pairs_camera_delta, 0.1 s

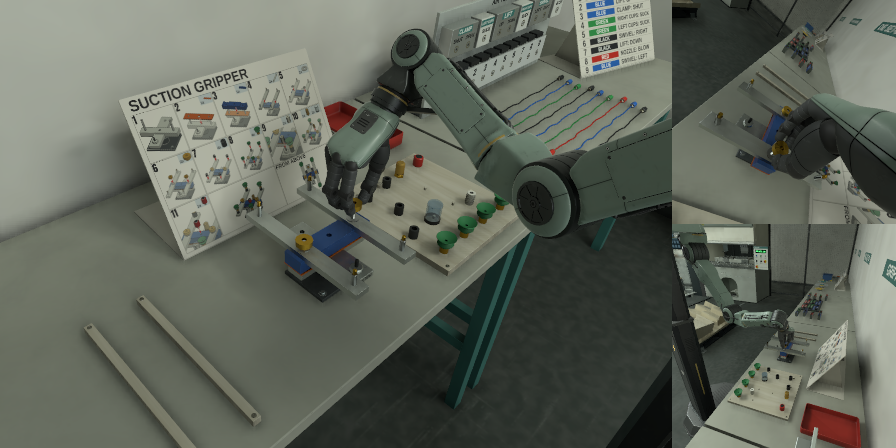R 33 -42 933, -10 79 61, -74 35 -57, 21, tips 19 36 149, 31 76 150, 8 75 150, -13 52 67. Base. Camera 669, 6 -78 -62

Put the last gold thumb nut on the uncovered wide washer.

position x=+0 y=+1 z=+1 rotation rx=+0.5 ry=-0.6 rz=+0.7 grip=-15 thumb thumb_x=+0 thumb_y=+12 thumb_z=-3 index index_x=-1 index_y=-6 index_z=-2 middle middle_x=+0 middle_y=-7 middle_z=-2 ring ring_x=+0 ring_y=+0 ring_z=+0 | base forward=+0 left=+0 turn_left=+0.0
